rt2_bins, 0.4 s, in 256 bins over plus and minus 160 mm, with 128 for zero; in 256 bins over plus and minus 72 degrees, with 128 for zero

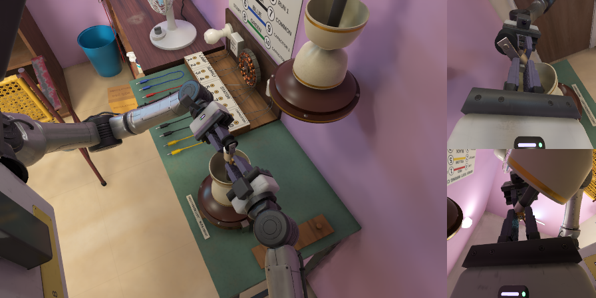R 481 67 272, 0 100 -7, -76 -5 -65, 16. L 479 130 272, 1 -100 -1, -76 0 -65, 12. Base. Camera 308 -250 866, 23 52 -83, 90 -43 -2

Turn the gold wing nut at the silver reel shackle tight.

0 127 120 128 127 152 125 213 129 128 128 129 126 128 255 128 128 128
